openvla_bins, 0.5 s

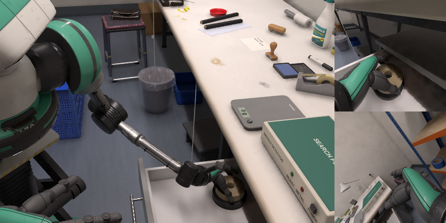R -118 138 555, 72 -26 65, 69 39 -61, 96, tips 15 -12 123, 21 106 124, 4 106 125, -13 107 122, -28 104 102. L 221 262 1219, 62 71 33, -27 59 -76, 96, tips 16 -3 127, 23 -117 119, 0 -113 125, -9 -38 59, -17 -27 73. Camera 958, 1 -83 -56

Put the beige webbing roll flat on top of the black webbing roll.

128 128 128 128 128 128 255 128 128 128 128 128 128 128 128 128 128 128 128 128 128 128 128 131 130 128 128 128 254 127 144 125 128 128 128 127 109 123 128 128 128 128 128 128
